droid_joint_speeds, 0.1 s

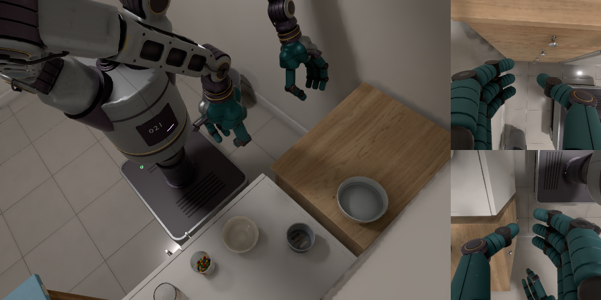R joints -20 50 24 124 -60 39 -85, 410 156 303, 0 1 -100, -100 0 0, 29, tips 0 -30 232, 37 28 235, 0 28 234, -37 28 235. L joints 99 45 41 129 28 -15 -15, 391 581 153, 44 0 -90, 5 -100 2, 49, tips 0 40 232, 37 -38 234, 0 -38 235, -37 -38 235. Torso joints 175. Camera 924 -135 1220, -46 22 -86, 65 74 -15

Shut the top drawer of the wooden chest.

done
